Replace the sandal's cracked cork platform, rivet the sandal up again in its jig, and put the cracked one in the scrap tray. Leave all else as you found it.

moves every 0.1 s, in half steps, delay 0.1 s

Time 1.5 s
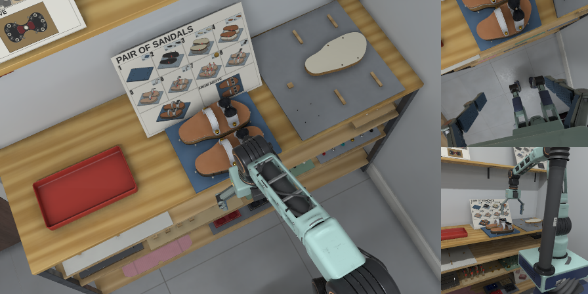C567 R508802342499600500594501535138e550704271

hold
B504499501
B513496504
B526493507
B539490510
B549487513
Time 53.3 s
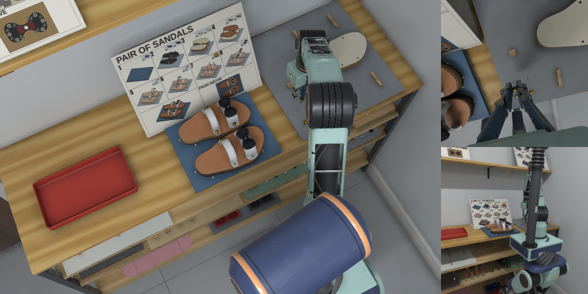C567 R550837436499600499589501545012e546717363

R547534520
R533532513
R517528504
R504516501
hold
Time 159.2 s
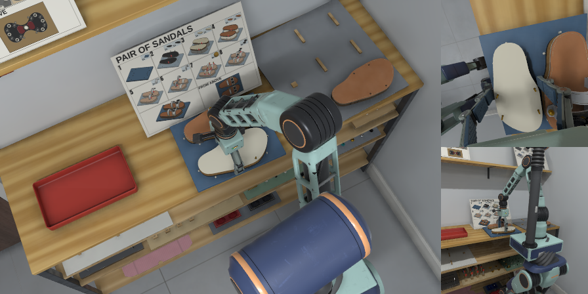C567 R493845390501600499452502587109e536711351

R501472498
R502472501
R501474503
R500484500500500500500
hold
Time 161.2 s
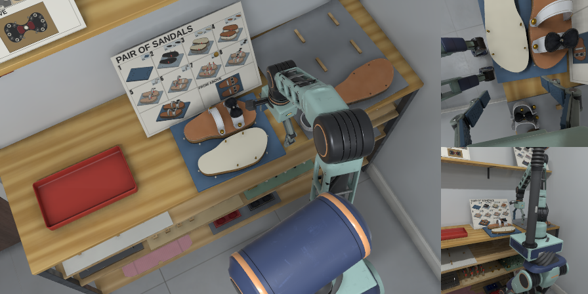C567 R530831408500600499451501587124e549707342

R568504542
R566504545
R564502544
R564500544
R564500541
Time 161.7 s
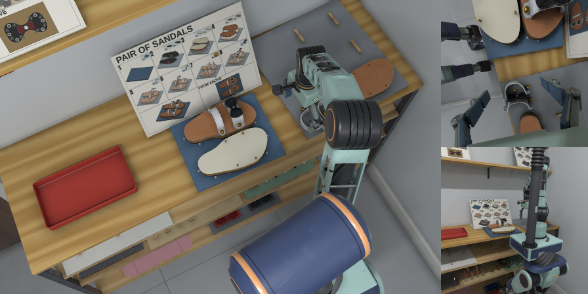C567 R549831420500600499451501587124e555710349

R564500541
R567500541
R567502541
R568502542
R567498541
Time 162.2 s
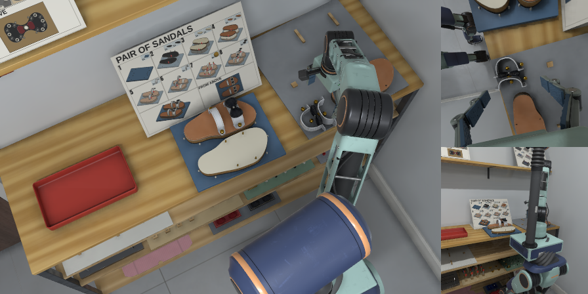C567 R567832431500600499451501587124e562714357

R564496541
R566498542
R564504544
R563508546
R561510546
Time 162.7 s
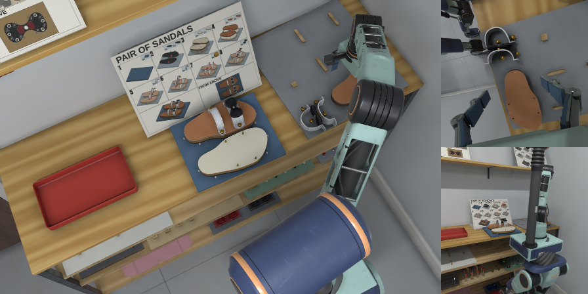C567 R585832443500600498451501587124e570721365

R560510543
R558514539
R555524537
R552532533
R534538521
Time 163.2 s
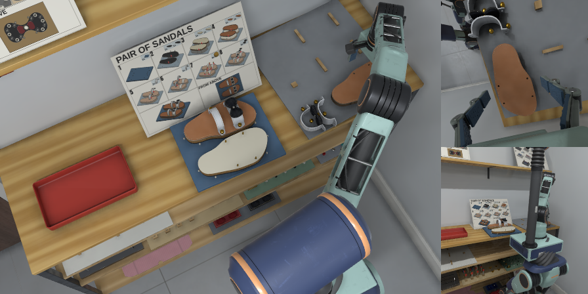C567 R601836454500600498451502587124e578733375

R516536508
R504520501
hold
hold
hold
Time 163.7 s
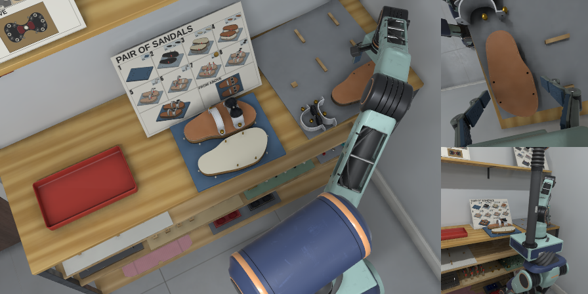C567 R605842456500600499451501587124e581739378

R499502502500500500495
R500506500
R501510498
R504510498
R504508498
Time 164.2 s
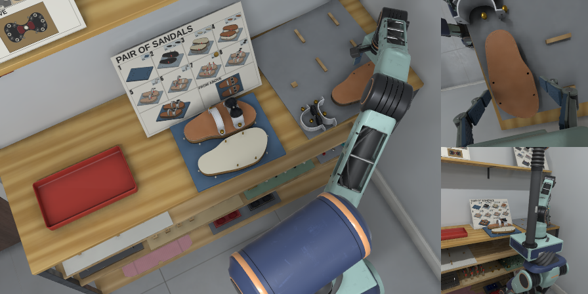C567 R605844456500600499451501587119e582739378

R502508497
R502508497
hold
hold
hold
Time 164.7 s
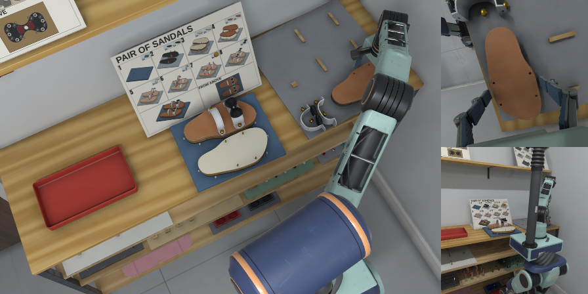C567 R606845455500600499451501587119e582739379

hold
R500502500
R500504500
R500504500
R500502500
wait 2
R501502498
hold
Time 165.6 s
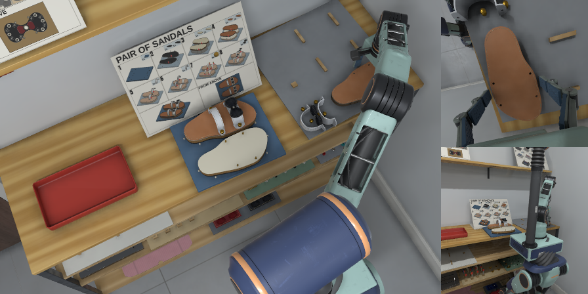C567 R606846455500600499451501587119e582740379

hold
R500500500500500500482
hold
hold
hold
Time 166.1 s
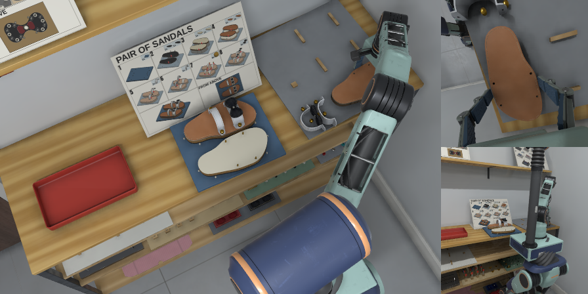C567 R606846455500600499451501587110e582740379

hold
hold
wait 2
R502500501
R502498501
R500494500
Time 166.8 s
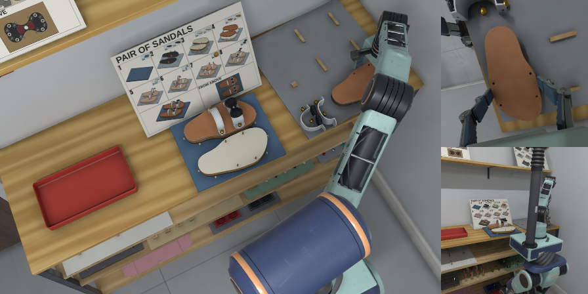C567 R606846455501600499451501587109e582740379

R498492499
R500490500
R500492500
R500494500
hold
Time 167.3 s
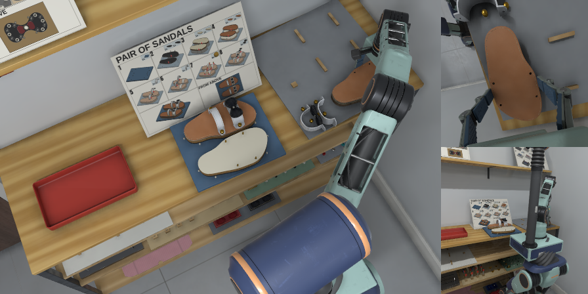C567 R606844455500600499451501587109e582739378

hold
hold
R498486499
R497472498
R488460489500502500500
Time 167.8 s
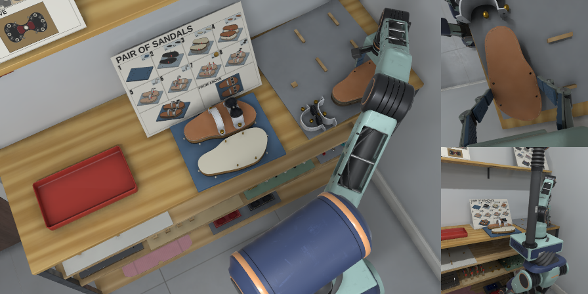C567 R606842455500600499451501587109e582738378

R478458483
R466462475
R456472468500502500500
R449480465
R446484466497502501500
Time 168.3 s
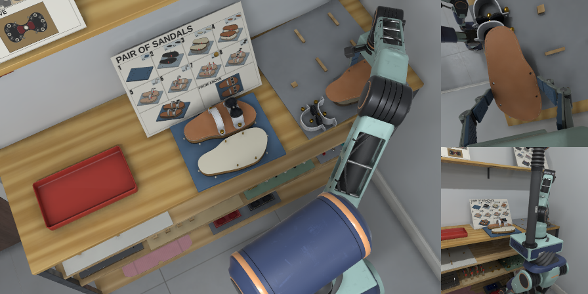C567 R597833448501600500452501588109e577729371

R444492469497502501500
R444498469499502502500
R445498467499502502500
R445498467500502500500
R445498467500502500500
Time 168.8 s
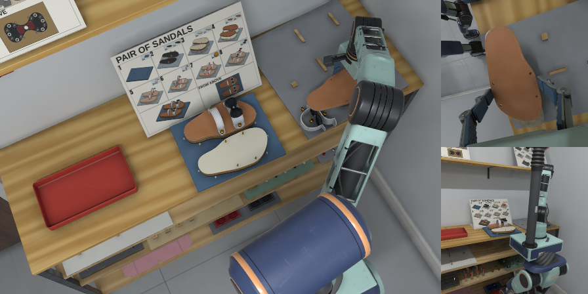C567 R582831439501600499454501589109e570720364

R443496466499502502500
R446498466499502502500
R445498463497502501500
R447498464498502499500
R447498464500502500500
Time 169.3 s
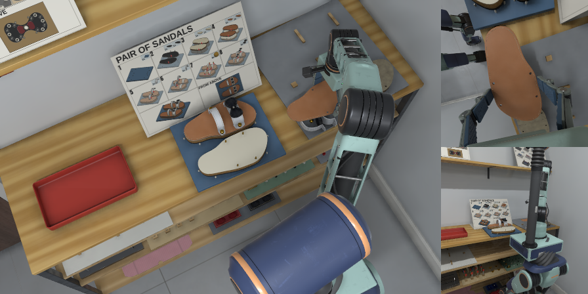C567 R567831430501600499456501590109e563714357

R447500464499502502500
R444500464499502502500
R444498464
R444498462500502500500
R444498464
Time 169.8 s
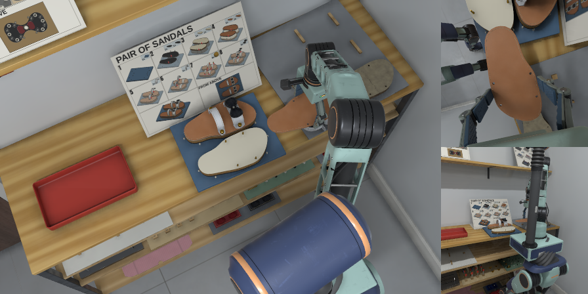C567 R552830420501600499457501591109e556710350

R442500465499502502500
R442502465
R442502468
R443500471
R441500472
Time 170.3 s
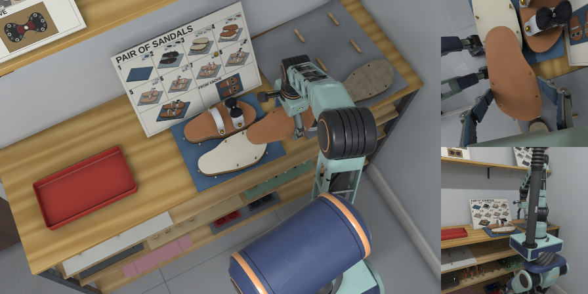C567 R536831411501600499459501591109e551707344

R441502472
R441504472
R441502472
R441500472
R443502471
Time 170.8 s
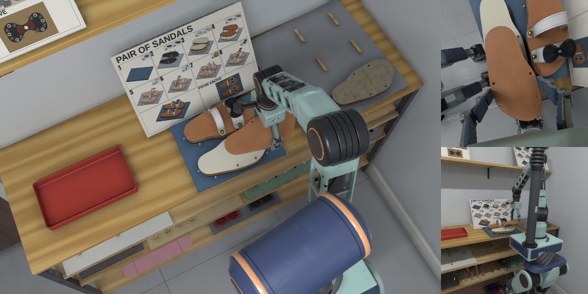C567 R519831403501600499459501591109e547706341

R444504469
R443504471
R443506473
R448518477
R454530483
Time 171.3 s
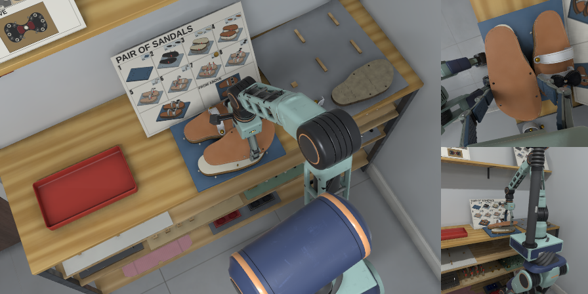C567 R504833396501600499459501591109e543706340

R475534490
R492532497
R502520501
hold
hold
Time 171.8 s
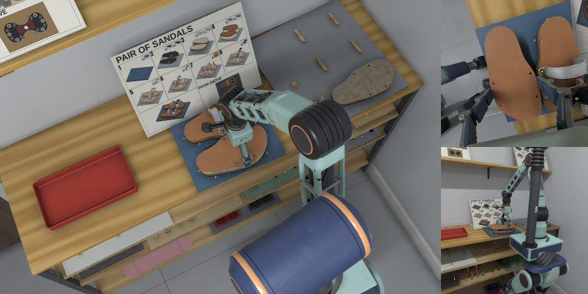C567 R499840394500600499459501591109e539709346

hold
R501500498
R503502499
R504504501
R504504501
hold
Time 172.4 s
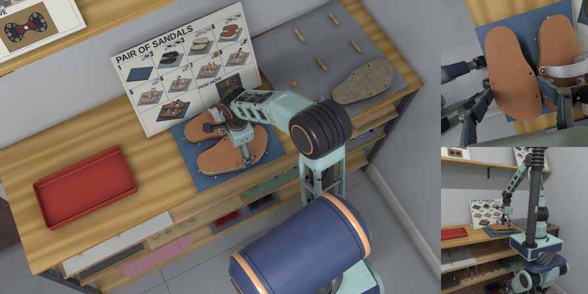C567 R500841394500600499459501591109e540709346

hold
R500500500
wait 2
R502500501
R502500504
hold
R502502501
hold
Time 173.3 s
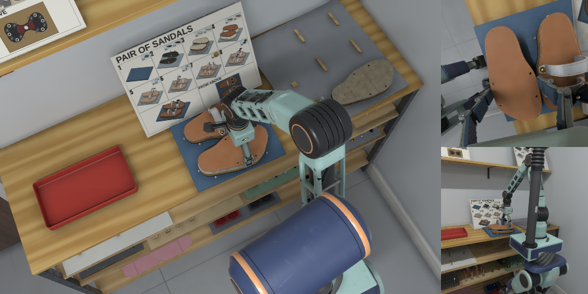C567 R500841394500600499459501591109e540709347

R500502500
R498502499
R498504499
R500504500
R500504500
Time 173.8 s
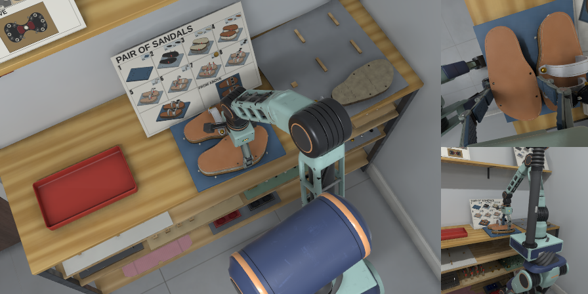C567 R500842394500600499459501591109e539709347

R500504500
R500504500
hold
hold
hold
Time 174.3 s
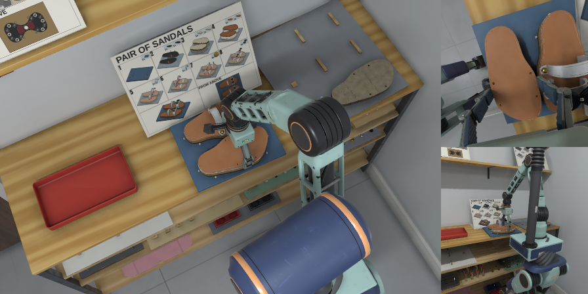C567 R500843394500600499459501591109e539709348

R500500500
hold
R500502500
R500504500
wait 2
R502500501498500499514
R500500500498500499507
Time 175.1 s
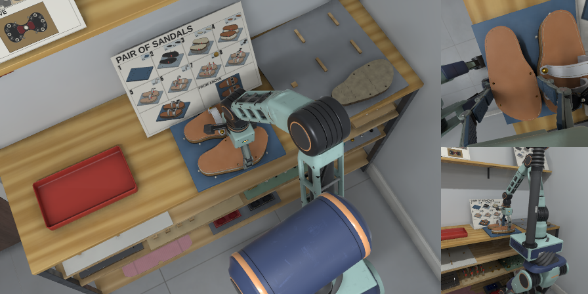C567 R500843394500600499459501591110e539710348

hold
R500500500
hold
hold
hold
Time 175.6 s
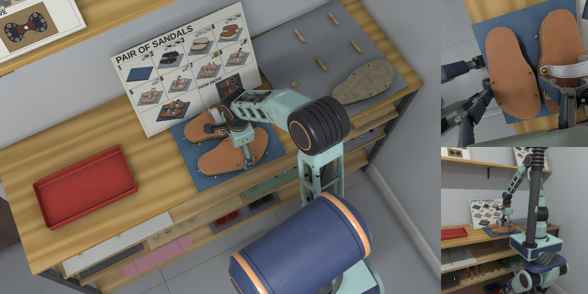C567 R500843394501600498459502591116e539710349

R499488497
R502472497
R512460501
R524456507500500500467
R538464516501500498500
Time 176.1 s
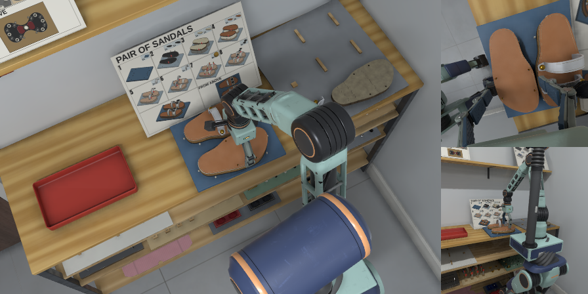C567 R502837394501600499459501591116e540708344

R547474520502500497500
R554486524504500491500
R559492528507498486500
R559500531508498484500
R562502530508498484500
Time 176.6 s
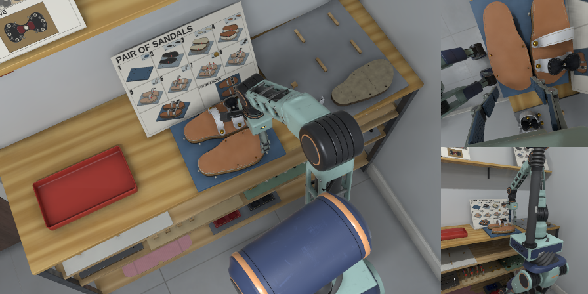C567 R516831401508600503458500591083e544706339

R563502528508498481500
R561500527508496481500
R557506529511496481500
R556510531512498479500
R554510527513498477500
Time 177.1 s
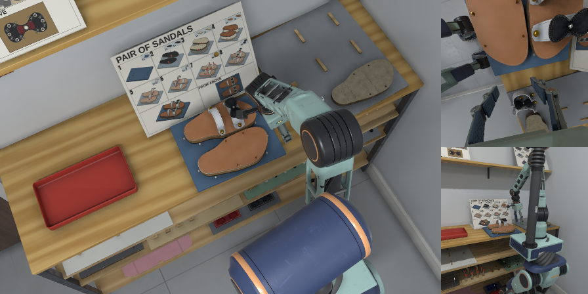C567 R533833409524596511456501590083e544706341

R555508526513496477500
R552508526510496478500
R553510529510496478500
R548522525508498484500
R540532520506498492500
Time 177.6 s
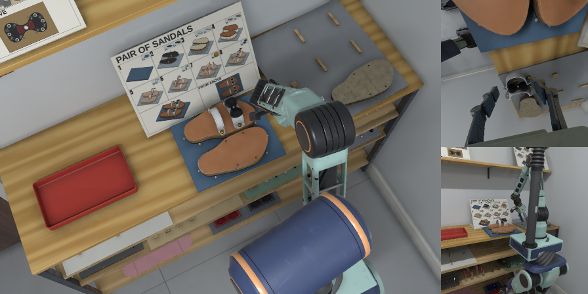C567 R548836416542588521453501588083e541708346

R530534516503500495500
R518526510e505512525
R508514503
hold
hold
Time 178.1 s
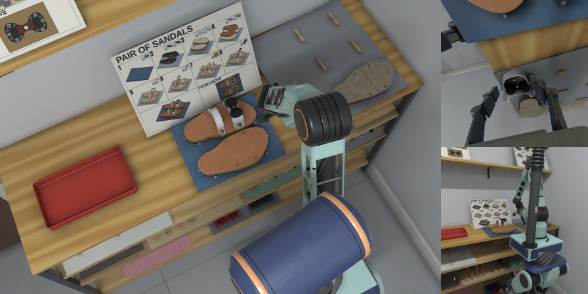C567 R554842419545586523453501588083e541712353

hold
R500500500500498500503
R502502501
R502506501500498500496
R502508504500496500500
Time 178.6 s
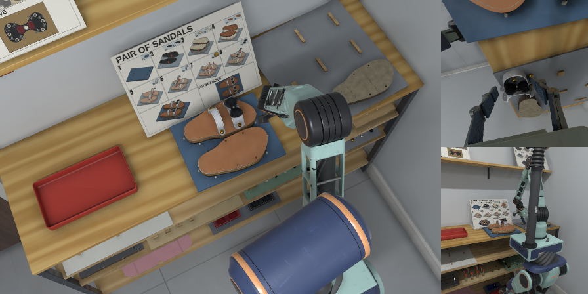C567 R554842419544586524452501588086e541712353

R502508504500494500500
R505510503499494502500
R505510503
R507508505
R507510505
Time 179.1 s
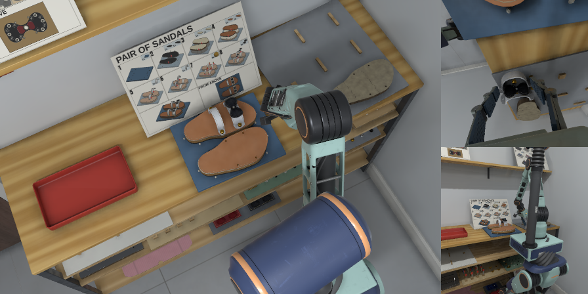C567 R555845420543587525449501586081e542712355

R505510503
R503508502
R502504504
R502502501
hold
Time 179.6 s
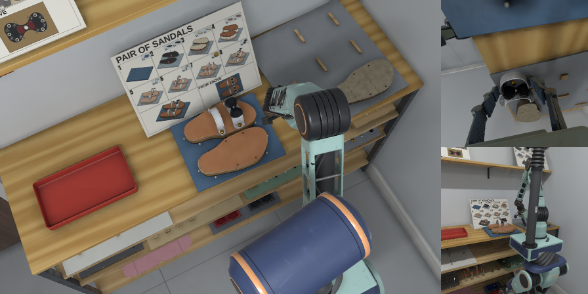C567 R556847421543587525449501586081e542714357

hold
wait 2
R502504501
hold
R502504501
R503504499
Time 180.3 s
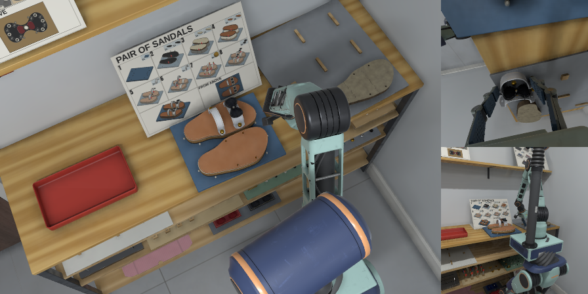C567 R556848421543587525449501586081e542714357

R503506499
hold
hold
R500500500
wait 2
R500500500500500500484
hold
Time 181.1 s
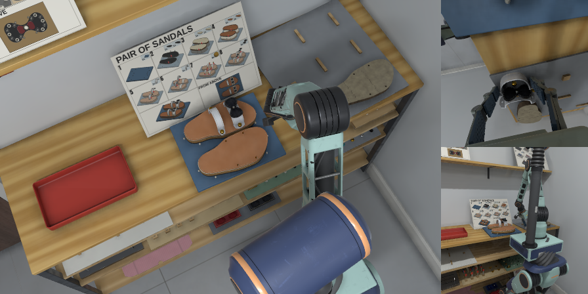C567 R557848421543587525449501586081e542714358

hold
hold
hold
hold
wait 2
R500500500
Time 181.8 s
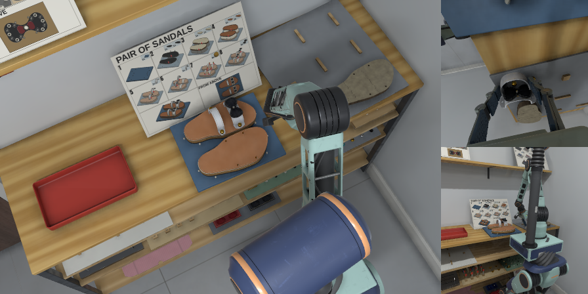C567 R557848421543587525449501586071e542714358

R498498499
R497496498
R495492497
R494490498
R496488499
R497488498
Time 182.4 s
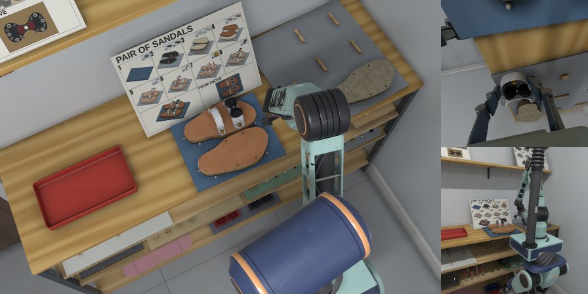C567 R556847420543587525449501586071e542713356

R495490497
R495490497
R497490498
R498490499
R498490499
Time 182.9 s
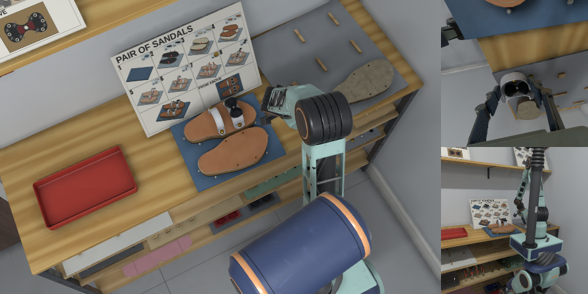C567 R555844420543587525449501586071e542712354

R498488499
R497488498
R497490498
R498490499
R498490499
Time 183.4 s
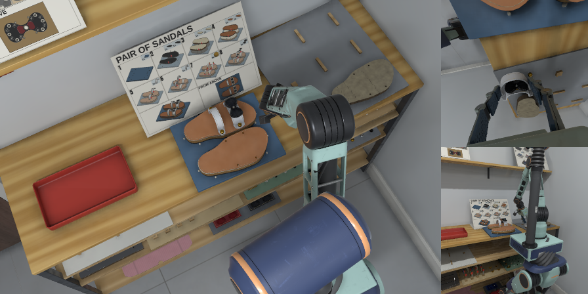C567 R554841419543587525449501586071e542711351

R497490498
R497490498
R497488498
R498488499
hold
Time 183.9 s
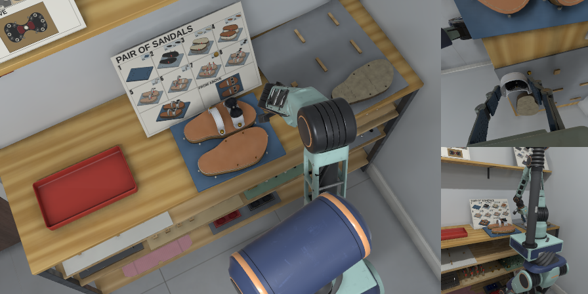C567 R553838419543587525449501586071e543710349

hold
hold
R492494497497500505500
R483486496493500510500
R478476493490502518500
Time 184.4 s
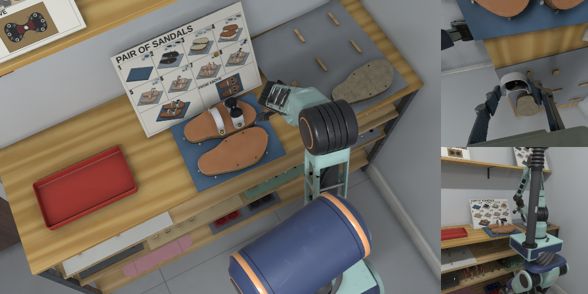C567 R552836418541588523449501586071e543709347

R471470490486504524500
R467472487485504526500
R466478486485502526500
R467482485485502526500
R471484485485502526500
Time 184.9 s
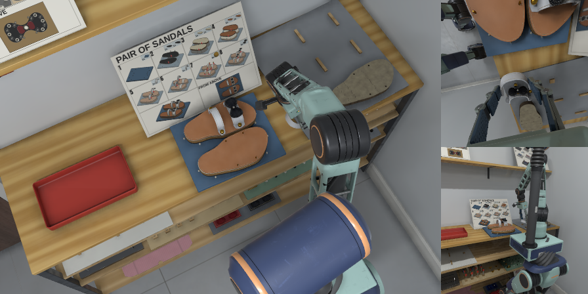C567 R544829415521597511451501587071e548707341

R471486485485502526500
R469488486486502527500
R469488486486502527500
R468488483484502528500
R468488483484502528500
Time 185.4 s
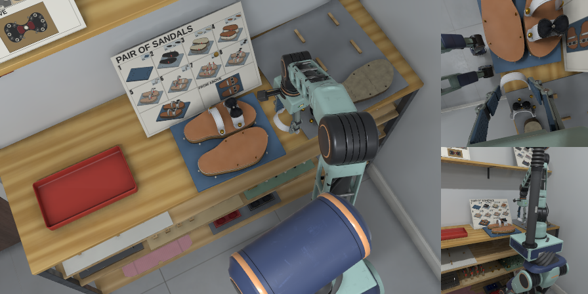C567 R535826411496600498452500588071e551706340

R467490485486502527500
R467494485486502527500
R466498486486502527500
R466500486485502526500
R465500484486502527500
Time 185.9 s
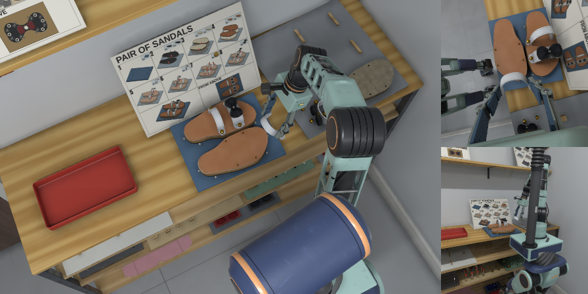C567 R526824407471595485454500589071e555708344

R465502484486502527500
R469502481486502527500
R468502483486502527500
R467502485486502527500
R465504484486502527500
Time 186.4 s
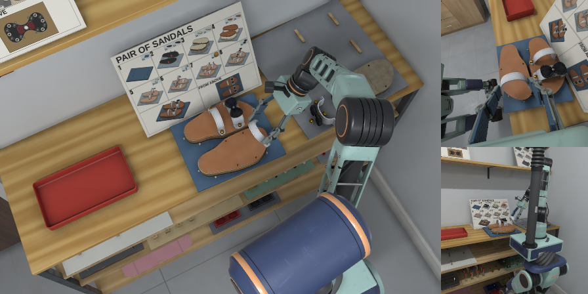C567 R516824402448582474455500589071e561711351

R466506482486502527500
R465510481486502527500
R464516482488502525500
R462520481489502527500
R465520481489502527500
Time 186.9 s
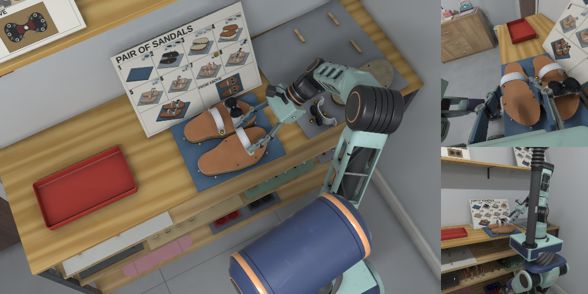C567 R506827397429562466457500590071e568718361

R466528479491502520500
R468536483494502513500
R478536490497500505500
R491530496499500502500
R498518499
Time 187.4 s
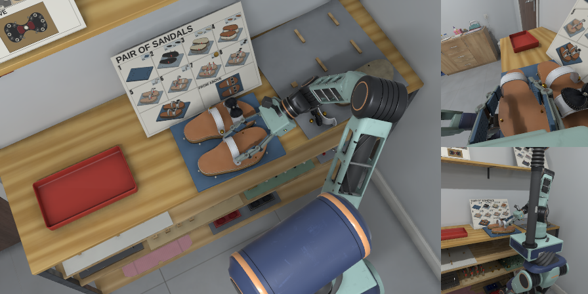C567 R499836393421550463457500590071e574729372

hold
hold
hold
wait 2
R502502501
R501504503
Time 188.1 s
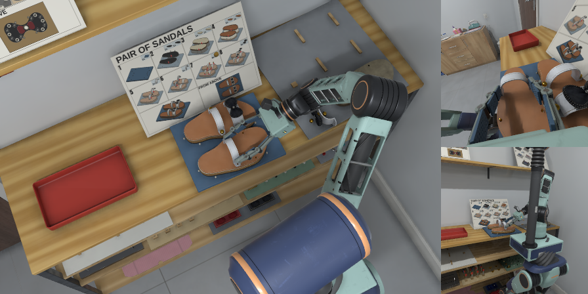C567 R499837393421550464458499591071e575730373

hold
R500502500
R500504500
R498504499
R498504499
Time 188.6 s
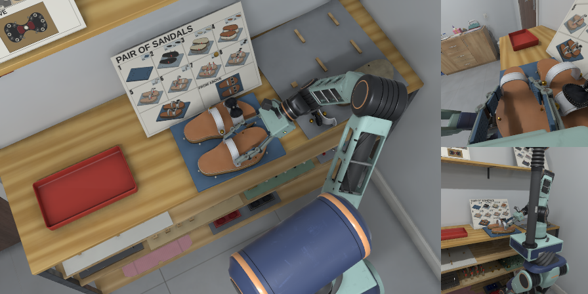C567 R499838393421550464458499591071e575731374

R500504500
hold
R501504503
hold
hold
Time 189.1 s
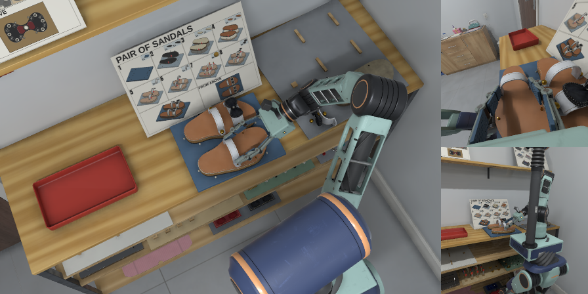C567 R498839393421550463458499591071e575731374

R502502501
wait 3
R499502502
hold
R500500500
hold
